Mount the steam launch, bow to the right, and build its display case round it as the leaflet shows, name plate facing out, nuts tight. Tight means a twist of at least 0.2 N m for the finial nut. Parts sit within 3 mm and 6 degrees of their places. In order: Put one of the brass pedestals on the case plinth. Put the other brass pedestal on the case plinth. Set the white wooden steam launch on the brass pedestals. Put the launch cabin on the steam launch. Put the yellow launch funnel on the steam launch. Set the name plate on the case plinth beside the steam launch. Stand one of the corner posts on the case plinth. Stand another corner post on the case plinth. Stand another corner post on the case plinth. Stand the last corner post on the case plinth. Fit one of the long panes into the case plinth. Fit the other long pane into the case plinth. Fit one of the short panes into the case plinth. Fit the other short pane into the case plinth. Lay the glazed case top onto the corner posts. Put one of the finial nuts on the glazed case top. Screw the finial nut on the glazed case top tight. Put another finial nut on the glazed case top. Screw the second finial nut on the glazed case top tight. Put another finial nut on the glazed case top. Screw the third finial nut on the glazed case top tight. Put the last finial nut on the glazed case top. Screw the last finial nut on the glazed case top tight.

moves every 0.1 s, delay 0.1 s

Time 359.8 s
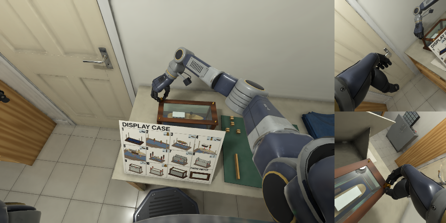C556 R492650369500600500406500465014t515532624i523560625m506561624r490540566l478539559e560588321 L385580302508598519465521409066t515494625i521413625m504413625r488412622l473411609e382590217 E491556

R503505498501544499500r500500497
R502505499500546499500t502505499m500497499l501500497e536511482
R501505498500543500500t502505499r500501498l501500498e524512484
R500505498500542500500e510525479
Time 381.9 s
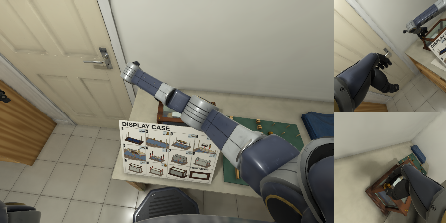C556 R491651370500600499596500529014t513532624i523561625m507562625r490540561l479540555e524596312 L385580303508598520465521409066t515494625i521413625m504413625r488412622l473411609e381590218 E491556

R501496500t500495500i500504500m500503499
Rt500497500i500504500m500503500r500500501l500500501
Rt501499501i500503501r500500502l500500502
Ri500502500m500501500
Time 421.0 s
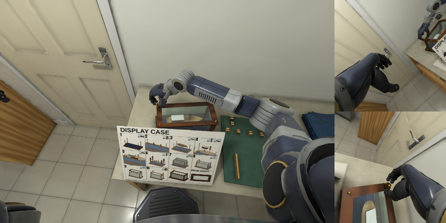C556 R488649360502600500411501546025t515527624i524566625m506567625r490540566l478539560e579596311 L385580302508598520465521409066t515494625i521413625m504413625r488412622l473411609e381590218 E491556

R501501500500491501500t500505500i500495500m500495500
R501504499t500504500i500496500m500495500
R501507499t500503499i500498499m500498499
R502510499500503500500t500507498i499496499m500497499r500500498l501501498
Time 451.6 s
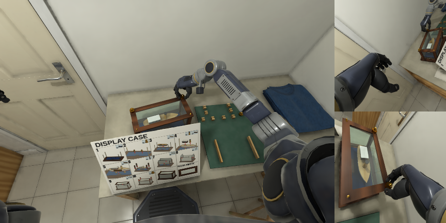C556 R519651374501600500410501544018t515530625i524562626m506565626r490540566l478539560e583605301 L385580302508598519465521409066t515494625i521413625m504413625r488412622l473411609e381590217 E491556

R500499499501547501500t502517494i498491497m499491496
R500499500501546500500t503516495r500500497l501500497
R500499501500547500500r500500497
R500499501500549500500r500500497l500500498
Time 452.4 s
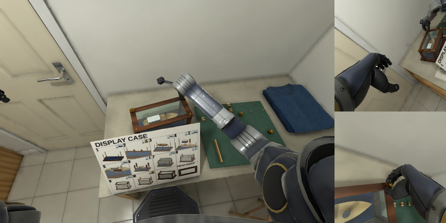C556 R518651375499600500527500596016t515531624i524560625m505563625r490540559l479539554e568617296 L385580302508598519465521409066t515494625i521413625m504413625r488412622l473411609e381590218 E491556

R501498501500548499500t502512496i499494498m500495498
R501493500500529499500t501504499i500498499m500498499r500500501l500499501
R501489500t501500500i500501500m500501500
R502490499t501498500i500503500m500502500r500499501
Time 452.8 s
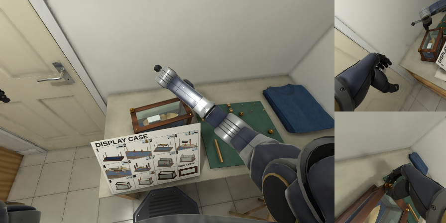C556 R519650375500600501579499561017t514530624i524560625m505564625r490540558l478540553e555612304 L385580302508598519465521409066t515494625i521413625m504413625r488412622l473411609e381590217 E491556

Rt500496500i500506500m500504500r500499501
Rt500496500i500506500m500502500r500500502l501500502
Rm501501500r500500502
Rr500501504l500500502
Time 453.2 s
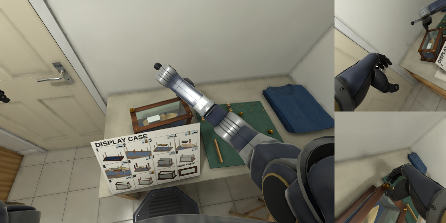C556 R519649375500600501579499561024t514527624i524566625m505567625r491540560l479539555e554611306 L385580302508598520465521409066t515494625i521413625m504413625r488412622l473411609e381590218 E491556

Rl500500502
R501499499500488500500r499501503
R501498499500467500500r500500502l500500502
R501499498500453501500r500500502e538512479
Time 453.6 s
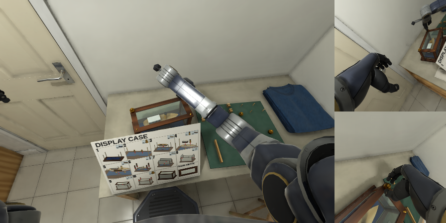C556 R518648375501600500569499572025t515527624i524567625m506567625r490540564l479539557e556612304 L385580302508598519465521409066t515494625i521413625m504413625r488412622l473411609e381590217 E491556

R501499497500449501500r500500502l500500502
R501499497500448500500
R501499498500448500500e532499484
R501500498500449500500
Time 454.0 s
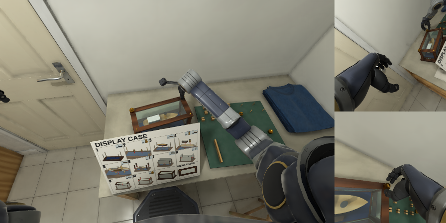C556 R518648375501600500498500600025t515527624i524567625m506567625r490540566l478539559e571616295 L385580302508598520465521409066t515494625i521413625m504413625r488412622l473411609e381590218 E491556

R502499499500451501500
R503499499500453501500
R503499499500453501500
R503500499499453501500t500504500i500496500m500496500
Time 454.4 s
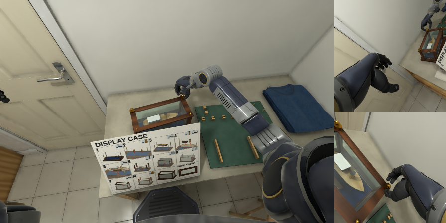C556 R518648374501600500438501578025t515527624i524567625m506567625r490540566l478539559e582611294 L385580302508598519465521409066t515494625i521413625m504413625r488412622l473411609e381590218 E491556

R502501500499452500500
R501501500500455501500t500504500i500496500
R500504500500474502500t500503500i500496500m500496500
R500507499500497501500t500503500i500496500m500501500e499498502
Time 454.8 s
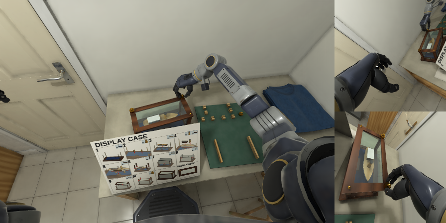C556 R519649374500600500401500514017t515531624i524563625m506563625r490540566l478539559e581602305 L385580302508598519465521409066t515494625i521413625m504413625r488412622l473411609e381590217 E491556

R501505498500522500500t500501500i499500500m500501500
R501504498500540499500t502508498i499499499m500499499r500500499l501500499
R500502499500546500500i499498499m500496499r500500497l501500497
R499500500501546501500t502510498i499495499m500494499
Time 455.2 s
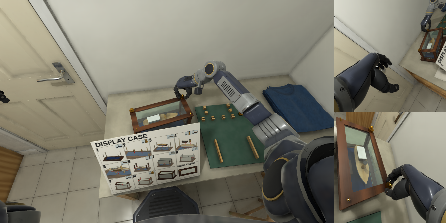C556 R519651374501600500414501550017t515531624i524562625m506565625r490540566l479539559e583606300 L385580302508598520465521409066t515494625i521413625m504413625r488412622l473411609e381590218 E491556

R499499500501545500500t501510497m500493498r500500497l500500497
R499499500501546500500t501512497i499495499m499493498r500500497
R500499500501547500500t501513496m499492497r500500497l500501498
R500499500500549500500t502514496m499492497r500500497l500501498e473508505
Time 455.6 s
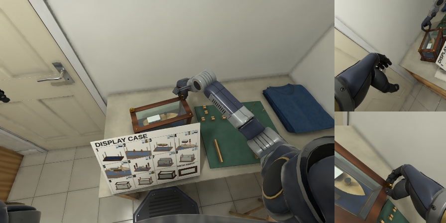C556 R518651374500600500467500594016t515531624i523561625m506564625r490540561l479539555e580614293 L385580302508598519465521409066t515494625i521413625m504413625r488412622l473411609e381590218 E491556

R500500501500551500500t502515495i499494498m500491496l500501498
R501500501500551500500t502516495r500501498l500501498
R501499500500551500500t502518494i499493498m500490496r500501498l500501498e464491526
R501499501500552499500
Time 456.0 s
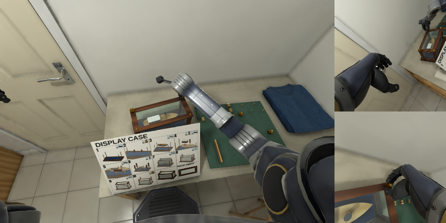C556 R518652375499600500533500595016t515531624i523560625m506563625r490541559l478541553e567617297 L385580302508598519465521409066t515494625i521413625m504413625r488412622l473411609e381590218 E491556

R501497500500541499500t501510497i500497499m500494498
R501491499500519500500t500501500i500501500m500499500r500500501l500500501
R501489499t501499500i500502500m500501500
Rt500497500i500503500m500502499
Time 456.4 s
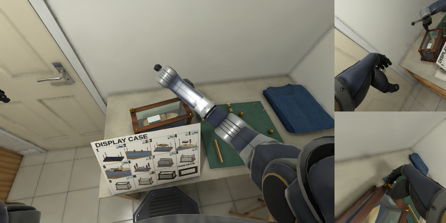C556 R519650375500600501578500562016t515531624i524560625m507564626r490541558l478541552e555612304 L385580302508598519465521409066t515494625i521413625m504413625r488412622l473411609e381590217 E491556

Rt500495500i500505500r500500502l501499502
Ri500504500m500502500r500499504l501498503
Ri500503500r500499504l500499502
Rr500500504l500500502
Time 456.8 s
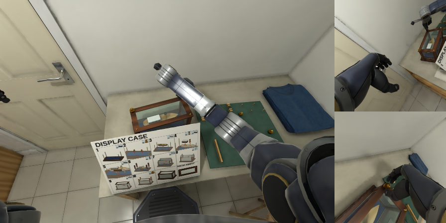C556 R518649375500600501578500562023t515527624i524566625m507566625r490540561l479540555e554611305 L385580302508598520465521409066t515494625i521413625m504413625r488412622l473411609e381590218 E491556

R501499499500498500500m500501500l500500502
R501498498500480500500r500500502
R501499498500460500500r500500502l500500502e533510483
R502499497500450500500
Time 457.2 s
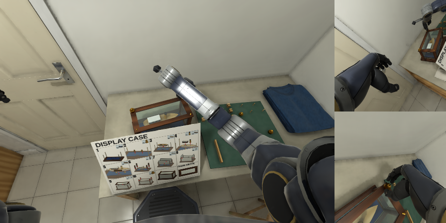C556 R518648375500600500569500572024t515527624i524566625m507567625r490540565l478540557e558613303 L385580302508598519465521409066t515494625i521413625m504413625r488412622l473411609e381590217 E491556

R502499497500448500500l500500502e537507478
R501500498500448500500
R501500498500449500500
R502499498500450501500l501499500e528490496
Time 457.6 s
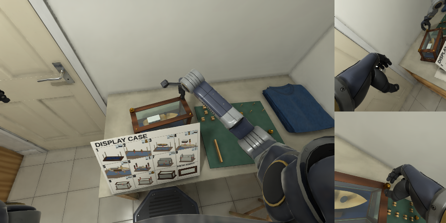C556 R518648374501600500489500599025t515527624i524566625m507567625r490540566l478540559e573616295 L385580302508598520465521409066t515494625i521413625m504413625r488412622l473411609e381590218 E491556

R502499499500452501500
R503499500500453501500
R503499500500453501500
R503500500500453501500t500504500i500496500m500496500
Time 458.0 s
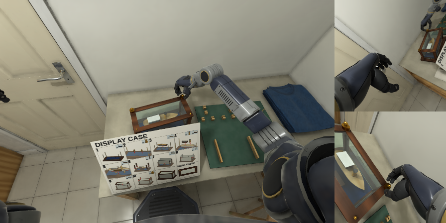C556 R518648374501600500425501566025t515527624i524566625m507567625r490540566l479539559e583610296 L385580302508598520465521409066t515494625i521413625m504413625r488412622l473411609e381590218 E491556

R502501499500452500500
R501502499500461501500t500504500i500496500m500495500
R500505500t500503500i500496500m500495500
R501506499500507500500t500503500
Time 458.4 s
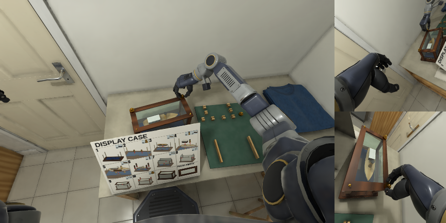C556 R519649374500600500401500513017t515531624i524563625m507563625r490540566l479539559e580601306 L385580302508598519465521409066t515494625i521413625m504413625r488412622l473411609e381590217 E491556

R501505498500530499500t500504499i500499500m500499500e512513481
R501505498500544500500t501507498i500499499m499498499r500500498l500501498
R501505499500547501500r500500497
R500504499500546501500t502505499l500500498
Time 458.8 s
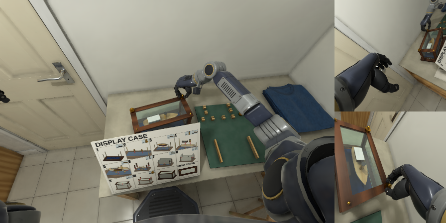C556 R519650375501600501412500547015t514532624i524561625m507563625r490540566l479539559e584606300 L385580302508598520465521409066t515494625i521413625m504413625r488412622l473411609e381590218 E491556

R499504499500546500500m500496499r499500497l500500498
R499504500500547500500
R500504500500549500500
R500504500500551500500e471508507
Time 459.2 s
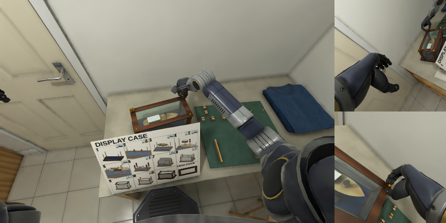C556 R518650375500600500471500596014t514532624i524560624m506562625r490540562l479540556e580614293 L385580303508598520465521409066t515494625i521413625m504413625r488412622l473411609e381590218 E491556

R500504500500552500500e469501515
R500504500500552500500e465497520
R500504500501552500500e461492523
R500503500501551500500t501504499r500501500e460488523
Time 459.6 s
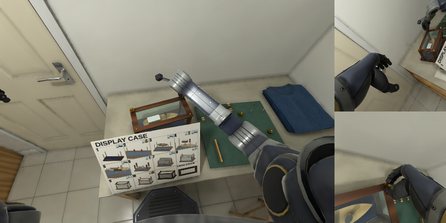C556 R518650375500600500538500592014t514532624i524560624m506563625r490540562l478540556e566615299 L385580303508598520465521409066t515494625i521413625m504413625r488412622l473411609e381590218 E491556

R500499499501534500500t501502500m500499500
R500494499t500499500i500501500m500501500r500499500
R501494499500501500500t500497500i500502500m500501500r500499500
Rt500496500i500504500m500503499
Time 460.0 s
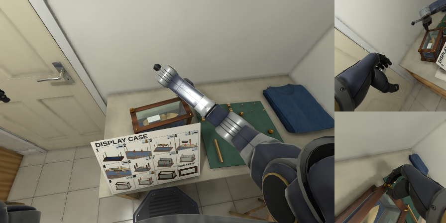C556 R518649375500600500577500564015t515532624i524561624m506563625r490540562l478540556e555611305 L385580302508598519465521409066t515494625i521413625m504413625r488412622l473411609e381590217 E491556

Rt500496500i500504500m500503500r500500502l500500502
Ri500504501
R501499500r500500502
Rr500500502l500500502
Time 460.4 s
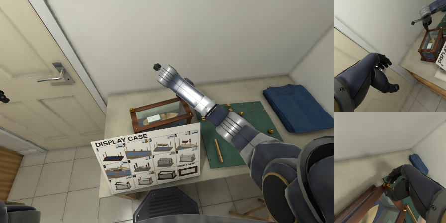C556 R518648375500600500577500564022t514528624i524565625m506566625r490540563l478540557e555611306 L385580302508598520465521409066t515494625i521413625m504413625r488412622l473411609e381590218 E491556

R501499500t501499501r500500502
R501499500l501500501
R501499500
hold
hold
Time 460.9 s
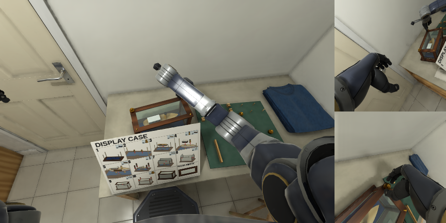C556 R518648375500600500577500564024t515527625i524566625m506566625r490540566l479540559e555611306 L385580302508598519465521409066t515494625i521413625m504413625r488412622l473411609e381590217 E491556

R501499499500479500500
R501499498500458500500
R502500496500451500500e539511476
R502500496500451501500e537506478
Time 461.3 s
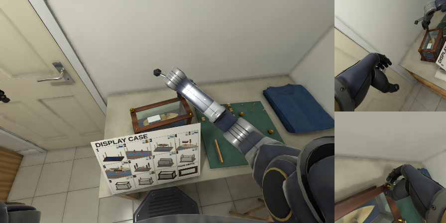C556 R518648375501600500553500585024t515527625i524566625m506566625r490540566l479540559e562614301 L385580302508598519465521409066t515494625i521413625m504413625r488412622l473411609e381590217 E491556

R502500497500451501500e533502482
R501499498500450500500
R501499499500451500500
R502499499500453501500
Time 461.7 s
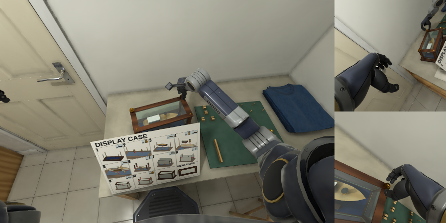C556 R518648374501600500471501596024t515527625i524566625m506566625r490540566l479540559e577615294 L385580302508598520465521409066t515494625i521413625m504413625r488412622l473411609e381590218 E491556

R502500499500453501500
R503500499500453501500t500504500i500498500m500498500
R503500499500453501500t500506500i500495500m500495500
R501501500500453501500t500506500i500495500
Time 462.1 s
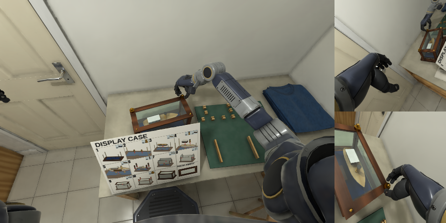C556 R519649374501600500415501553021t515529625i524565625m506565625r490540566l479540559e584608297 L385580302508598520465521409066t515494625i521413625m504413625r488412622l473411609e381590218 E491556

R500503500500468501500i500495500m500495500
R500507499500490501500t500505498i500498499m500498499e496495507
R501508498499515500500t501511497i499496499m500497499r500501498l500500498
R502507497499535499500t501518494i499494498m500495499r500500497
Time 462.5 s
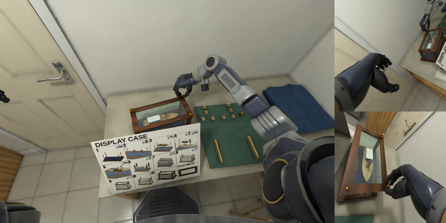C556 R519650375500600501403500522011t515533624i524560625m506559623r490540566l479540559e582602305 L385580302508598520465521409066t515494625i521413625m504413625r488412622l473411609e381590218 E491556

R501507497499544500500t502517494i499494498m500496499r500500497l501500497
R499506499499545500500t503516495i499494498m500496499r500500497
R499506499499545500500t503515495r500500497l501501498
R498506499500546500500r500500497l500500498
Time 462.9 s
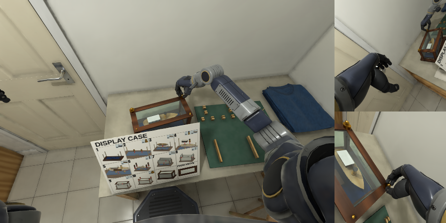C556 R518650375500600500435500576007t514536624i523558624m506557623r490540562l479540556e584609297 L385580303508598520465521409066t515494625i521413625m504413625r488412622l473411609e381590218 E491556

R498506499500548500500t503514495i499495498r500500497l500500498
R498506500500550500500t503513496i499496499m500497500r500501497l500500498e473511504
R499506500500551501500t503512496m500498500l500501498e469504513
R499506501500552501500i499497499r500501498l500501498e465499518
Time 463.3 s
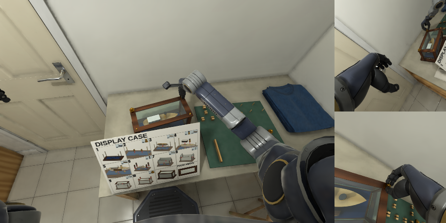C556 R518650376500600501503499600007t514535624i523558624m506557623r490540558l479540553e575615295 L385580303508598520465521409066t515494625i521413625m504413625r488412622l473411609e381590219 E491556

R499506501499552500500t503511497r500501499e461494523
R499506501500552500500t504511497i500498499l500501499e458489525
R500505501500548500500t503508498i500498500m500499500e459486522
R499500501500529500500t501503499i500499500
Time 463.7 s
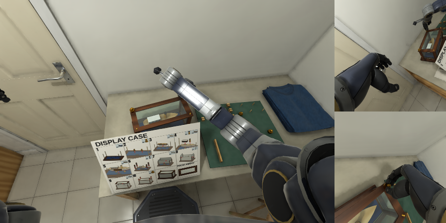C556 R518650376500600500572499569007t513535624i523558624m506557623r490541557l478542551e559613304 L385580303508598520465521409066t515494625i521413625m504413625r488412622l473411609e381590219 E491556

R500496501t500499500i500501500m500501500l500499501
R501496500501501501500t500497500i500502500m500501500
Rt500496500i500504500m500502499r500499500
Rt500496500i500505500m500503500
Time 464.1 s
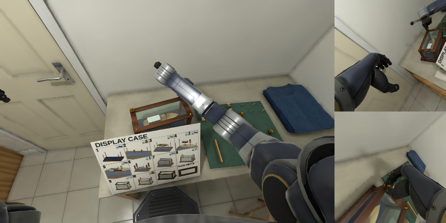C556 R518649375500600500582500557011t513533624i523559625m506560624r490542557l478541552e553610307 L385580302508598519465521409066t515494625i521413625m504413625r488412622l473411609e381590217 E491556

R501498499t501495500i500505500m500506501r500499502l501499502
Ri500504501r500499506l501498503
R501499500500497500500t501497501i500503501l501499505
R501500499500478500500m500502501
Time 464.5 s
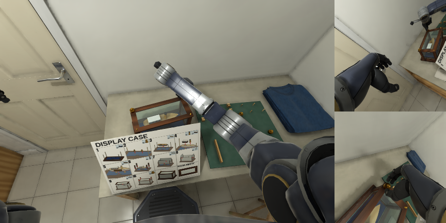C556 R518648375500600500582500557022t514528624i523565625m506565624r491540561l479539555e553610307 L385580302508598520465521409066t515494625i521413625m504413625r488412622l473411609e381590218 E491556

R501499498500458500500t501499500r500500502l500500503e535513481
R502498497500450500500t501500500r500500502
R502499497500449500500i500501500l500500502e538509476
R501500498500448501500r500500502
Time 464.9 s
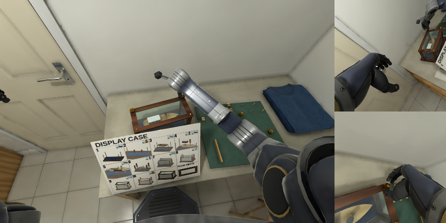C556 R518648375501600500533500594024t515527624i523566625m506567625r491540564l479539558e565614300 L385580302508598520465521409066t515494625i521413625m504413625r488412622l473411609e381590218 E491556

R501500498500448501500e533497485
R501499498501450501500
R502499499500453501500
R502499499500454501500
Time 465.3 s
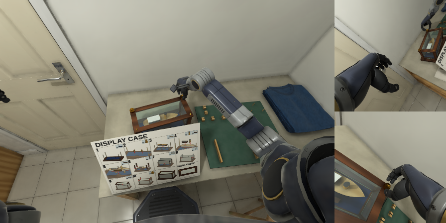C556 R518648374501600500457500590025t515527624i523567625m506567625r491540566l479539559e579614293 L385580302508598519465521409066t515494625i521413625m504413625r488412622l473411609e381590218 E491556

R503499500500453501500t500501500i500499500
R503500500500453500500t500506500i500495500m500496500
R502501500500453500500
R501503500500463501500t500505500i500495500m500495500
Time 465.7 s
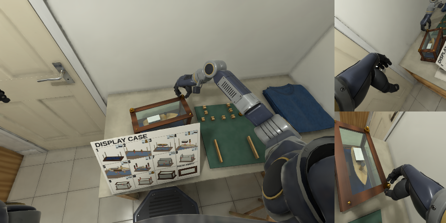C556 R519649374502600501408501540019t515530625i523564626m506565625r491540566l479539559e584606300 L385580302508598520465521409066t515494625i521413625m504413625r488412622l473411609e381590218 E491556

R500505499t500501500i500499500m501500500
R500506498500507500500t500505498i500497499m500498499r500501499l500500499
R501506498499529500500t501508498i500497499m500497499r500501498l500500498e510512483
R501505498499542500500r500500497l500500497
